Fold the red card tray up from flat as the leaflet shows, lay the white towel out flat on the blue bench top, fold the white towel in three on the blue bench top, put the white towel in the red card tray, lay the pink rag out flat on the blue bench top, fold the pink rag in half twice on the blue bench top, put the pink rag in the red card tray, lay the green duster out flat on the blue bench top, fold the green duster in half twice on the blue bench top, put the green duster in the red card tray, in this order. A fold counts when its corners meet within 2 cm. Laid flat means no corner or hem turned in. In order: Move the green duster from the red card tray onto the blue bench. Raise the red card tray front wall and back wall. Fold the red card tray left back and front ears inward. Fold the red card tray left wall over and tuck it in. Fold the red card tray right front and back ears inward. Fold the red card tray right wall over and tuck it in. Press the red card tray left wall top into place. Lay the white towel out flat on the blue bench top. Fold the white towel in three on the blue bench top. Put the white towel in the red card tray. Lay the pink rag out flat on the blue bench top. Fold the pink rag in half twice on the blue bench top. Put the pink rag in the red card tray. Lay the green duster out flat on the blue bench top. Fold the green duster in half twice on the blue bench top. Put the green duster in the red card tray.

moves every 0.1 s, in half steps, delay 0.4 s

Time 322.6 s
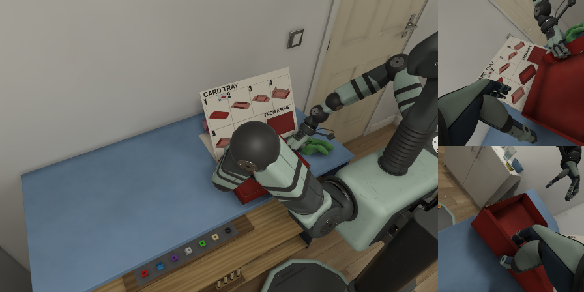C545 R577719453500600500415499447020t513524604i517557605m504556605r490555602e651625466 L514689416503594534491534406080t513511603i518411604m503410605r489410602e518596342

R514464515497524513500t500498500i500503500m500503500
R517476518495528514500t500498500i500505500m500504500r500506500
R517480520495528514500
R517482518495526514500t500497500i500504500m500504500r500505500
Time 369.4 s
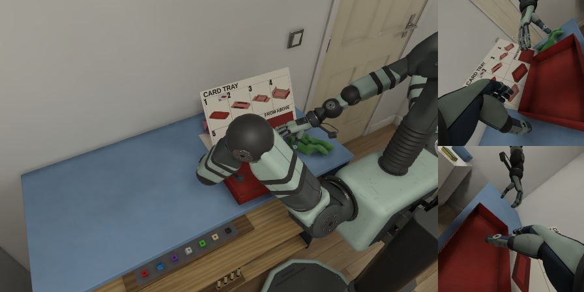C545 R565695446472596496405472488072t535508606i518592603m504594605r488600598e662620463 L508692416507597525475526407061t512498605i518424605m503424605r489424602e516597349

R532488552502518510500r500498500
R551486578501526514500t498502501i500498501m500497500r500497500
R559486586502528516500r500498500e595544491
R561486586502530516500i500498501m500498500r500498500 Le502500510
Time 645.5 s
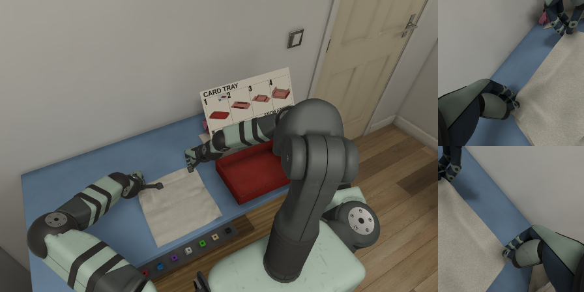C545 R472718436487599501441491580000t513538602i514548605m503545604r489541603e551632401 L431718409507599512535509407000t516459602i519448606m504448605r489455602e420638320

L499502502
hold
hold
hold
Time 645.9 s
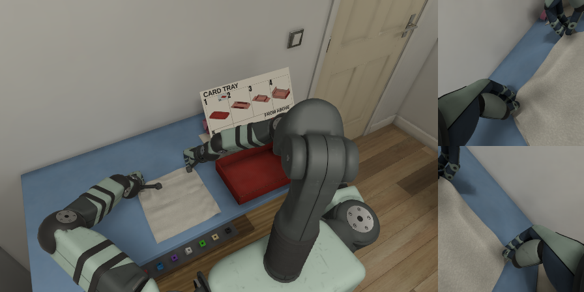C545 R470723441485599502441490580000t513538602i514548605m503545604r489541603e548638401 L429723413507599513535510407000t516459602i519448606m504448605r489455602e421642323

hold
L500500500
hold
L502498500
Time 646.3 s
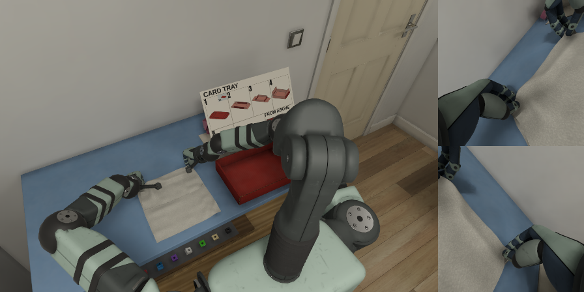C545 R470723441485599502441489580000t513538602i514548605m503545604r489541603e548638401 L429723413507599514535510407000t516459602i519448606m504448605r489455602e421642323

hold
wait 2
R504482493500500498500 L504486493498500500500
R507468488 L508476490496502501500
R509462485499498496500 L509470487497502503500e499488496
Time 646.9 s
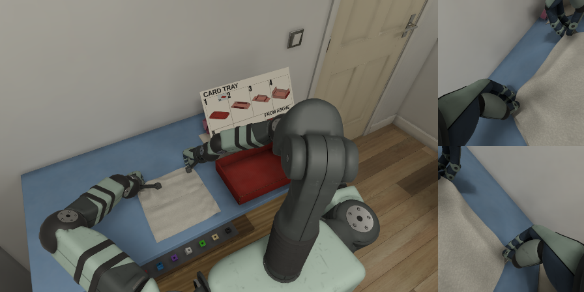C545 R470723441485599502441489580000t513538602i514548605m503545604r489541603e548638401 L429723413507599514535510407000t516459602i519448606m504448605r489455602e421642323

R509466487500498494500 L509470487497502503500
R507468488e503484497 L508470490496502501500
R507468486499498496500 L506472492496500501500
R512470483497498497500 L507474488496500501500
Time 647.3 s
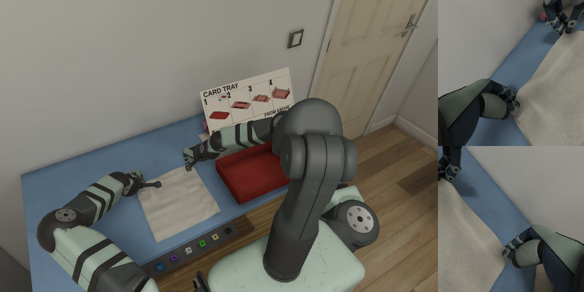C545 R471718439487599502440491580000t513538602i514548605m503545604r489541603e549633400 L430719412506599512534509406000t516459602i519448606m504448605r489455602e421639322

R516474475497500497500 L512474483
R516474473498502499500 L513476478498500499500
R515474471498502499500 L513474478496498499500
R516474473 L515476478
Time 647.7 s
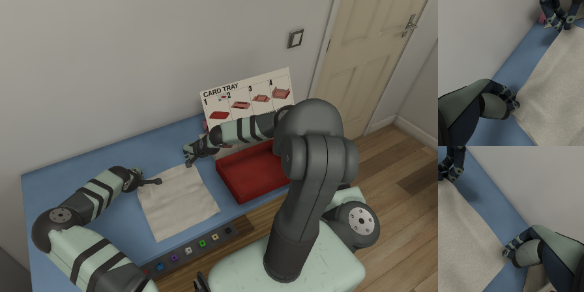C545 R472711436490600501439493579000t513538602i514548605m503545604r489541603e551628399 L431713409505599509533506406000t516459602i519448606m504448605r489455602e421635321

R516474475498500499500 L515478478498500500500
R520480472 L514484474
R518484467502500501500 L515488471
R518488465 L517490469502500501500
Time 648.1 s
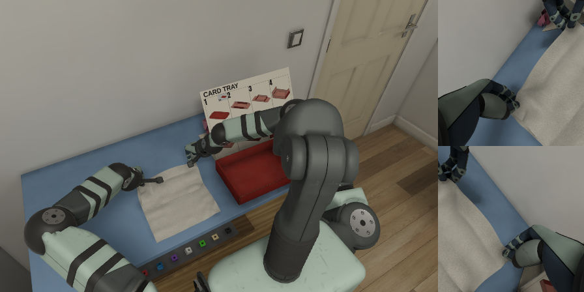C545 R476706430491600500440495580000t513538602i514548605m503545604r489541603e554622398 L434708405506600507534504406000t516459602i519448606m504448605r489455602e420631318

R518488465502498501500 L519490468504502501500
R518488467 L519492468
R521490468502500501500 L517490469502500501500
R522498466505498505500e516498504 L515496469505502503500e488508478
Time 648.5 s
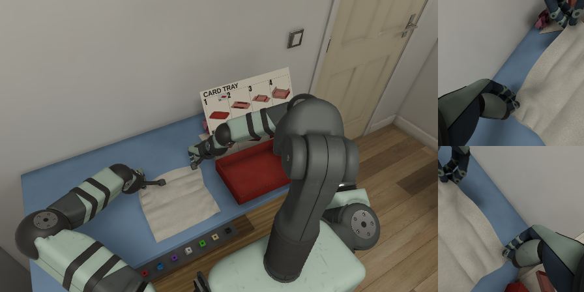C545 R479702424491600500440495580000t513538602i514548605m503545604r489541603e557618397 L437705399505600507534505406000t516459602i519448606m504448605r489455602e419629314

R523506461505498505500 L515504471509502502500
R523512461505498505500 L516508473509502502500
R522510464508496506500 L515508471509502502500
R522508466508496506500 L517508469509504504500
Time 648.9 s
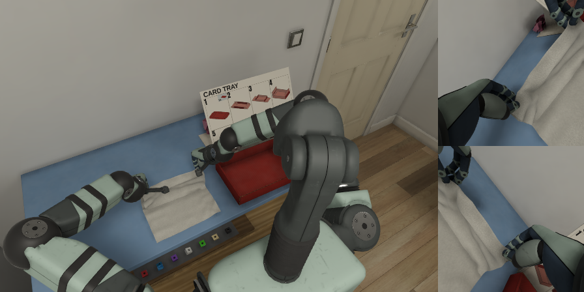C545 R483701416489599503439491579000t513538602i514548605m503545604r489541603e561615397 L440704393504599510533508406000t516459602i519448606m504448605r489455602e417628308

R520510466508498506500 L519508468509504504500
R518516467508498506500 L518514473509502504500
R517520469508496506500 L513520478511502503500
R516524473508496508500 L512522481511504503500
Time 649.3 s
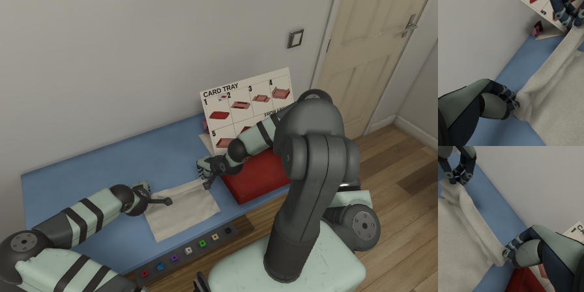C545 R488703409485599507438485577000t513538602i514548605m503545604r489541603e563615397 L443706387503599517531515406000t516459602i519448606m504448605r489455602e414631303

R516526473508496508500 L514522480511504503500
R515526471510496508500 L515524478511504503500
R514526472510496508500 L517524477513504503500i498518493
R513528478508498508500e486536512 L512522481511504501500
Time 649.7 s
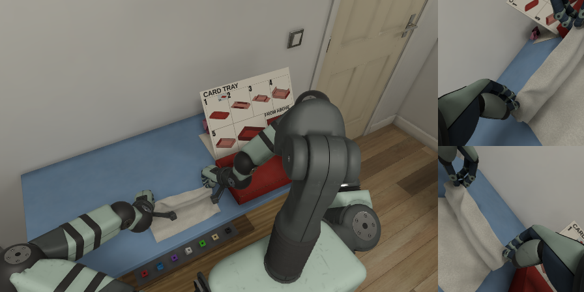C545 R491707403479597513437476574000t513538602i514548605m503545604r489541603e561617398 L446710382501597525528523407000t516459602i519448606m504448605r489455602e411636299

R511528485506498507500 L507520486509504502500
R511532487506498507500 L508522490511504503500
R511532485508498506500 L508522490511502503500
R510532483508496506500e462508489 L508522490509502502500
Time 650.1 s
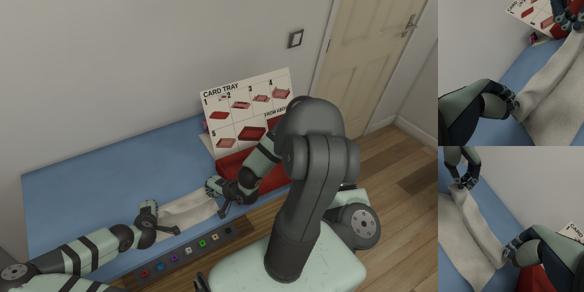C545 R493713397473594519437468570000t513538602i514548605m503544604r489541603e556623400 L448715378500595532525531408000t516459602i519448606m504448605r489455602e409645293

R509528485506496507500 L506518490509504502500
R504514493 L502510491507502502500
L501502496
hold
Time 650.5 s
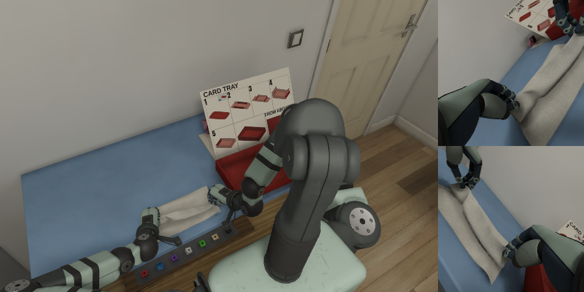C545 R495721395468592523437461567000t513538602i514548605m503544604r489541603e552629400 L450720376498592539523538410000t516459602i519448606m504448605r489455602e409653290

R504500499500500500500
hold
hold
hold
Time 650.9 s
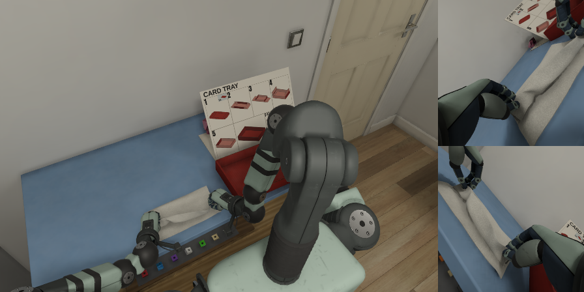C545 R495722394467591524437459566000t513538602i514548605m503544604r489541603e545627396 L450722375498591541522541411000t516459602i519448606m504448605r489455602e409656289

R504500493502500501500m501495498 L506502492
R509502487e507522513 L509504485502500501500
R511504485502500501500e509524512 L511506485505500503500
R509504485504500501500e502520508 L511506485
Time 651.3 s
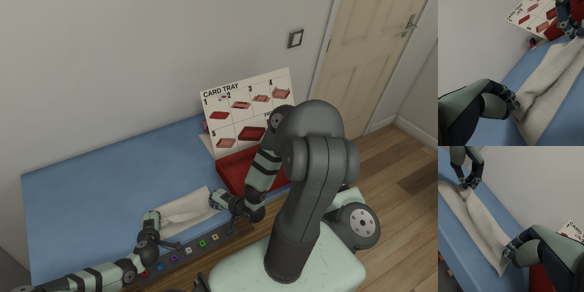C545 R495723394467591524437459566000t513538602i514548605m503544604r489541603e546627397 L450722375498591541522541411000t516459602i519448606m504448605r489455602e409656289

R508506483 L511506485502502501500
R506506484502500501500 L511506487503502503500
Rt502514494i503486495m500497499r500502500 Lt499488494i498515495m500508497r500499500
R500498500t501502499i503493497m500501500r500505500 L504498501t498502500i498508498m500504499r500497500
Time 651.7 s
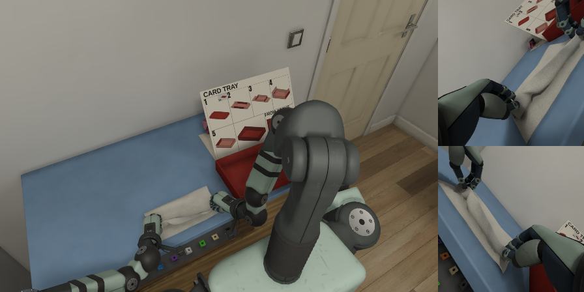C545 R497723392466590527437457565000t513538602i514548605m503544604r489541603e548632400 L451723372497590543521543412000t516459602i519448606m504448605r489455602e409660288

R497496503t499490502i503503500m500507501r500510500 L501496504t497513503i498501499m500499500r500493500
R497496503t498493502i501500499m500504501r500506500 L501496504i499503499m500502500r500496500
R499496502t498489502i501504500m500506501r500506500 L501496504t497514502i500497500m500497500r500495500
R499494502t499495501i500503500m500502500 L501496506t499505501i500499500m499500500r500499500
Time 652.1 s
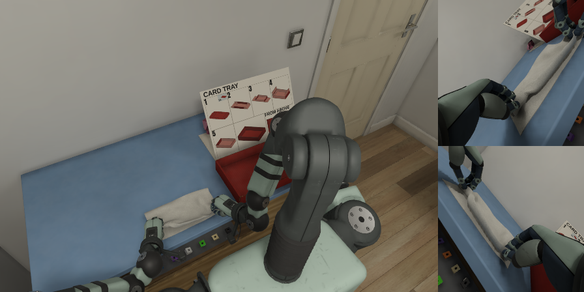C545 R497724390465590527438456565000t515537603i517548606m503544604r489543602e548634400 L452724371496590544520544412000t515460602i519448606m504449605r489454602e410662289

R497494503t500494500i500506500m500505500r500505500 L501496506t499505500i500496500m500496500r500496500
R497494505t500494500i500507500m500507500r500508500 L503498505t500505500i500493500m500494500r500493500
R499496502t500493500i500507500m500508500 L502498501t500506500m500493500
R500498498t500495500m500505500r500505500 Li500495500
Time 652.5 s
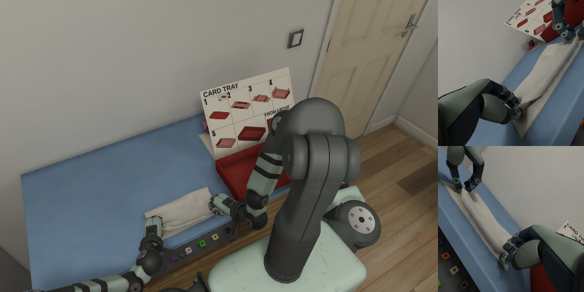C545 R496723391466590527437456565011t512527605i518550605m503551605r489551602e548634400 L452723372496590544520544412013t512474605i518449605m503448605r489448602e409661289

R503498489497500495500e559540529 L506498492494498500500
R503498481492500492500 L511496487487496499500
R504496483490502492500e649646535 L513496486487496499500
R502494485492502494500e636662507 L512496489489498499500
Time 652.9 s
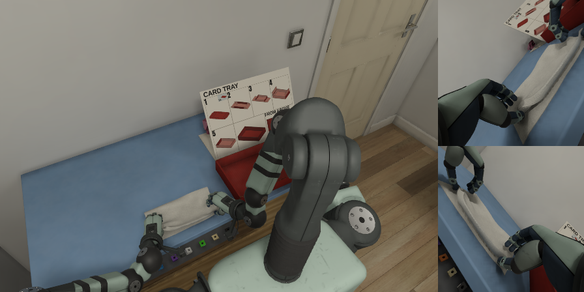C545 R496723392466590527437456565024t512521605i518558605m503558605r489558602e549633400 L452723373496590544520544412024t512479605i518442605m503442605r489442602e409661290

R508494498496502493500e602636479 L510498489492500500500
R497492488497500495500e571624462 L505498488492498500500
R500494492497500497500e559622446 L505500488491498498500
R505494495499502494500e548624428 L506498490491498498500
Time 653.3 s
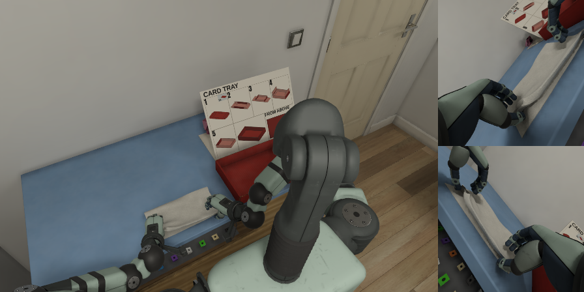C545 R496723388472593522436465568026t512520604i518559605m503559605r489559602e577661406 L454722371496593536522536409026t512480605i518441605m503441605r489441602e409657290

R508494498496502493500 L508498490492498500500
R509494494494502493500 L510498489490498500500
R507494494496504493500 L509498487489498499500
R500484498494504491500 L505488488487498497500e512448547
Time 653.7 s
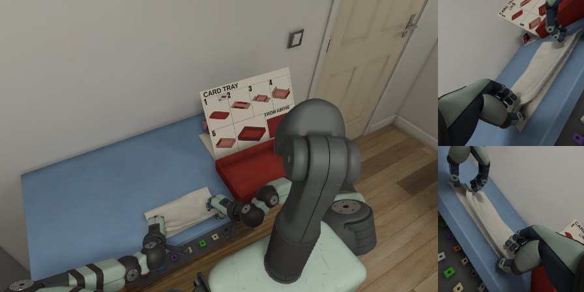C545 R497723387477595520435470569026t512520604i518559605m503559605r489559602e591690394 L454722368497595530524530408026t512480605i518441605m503441605r489441602e409652291

R500476502491504488500e451578395 L502480491483498498500
R507472502488506486500e441544430 L498472492481494499500
R505466503488506486500e435518471 L499468494479494497500
R504476499491504488500 L499476496483494498500
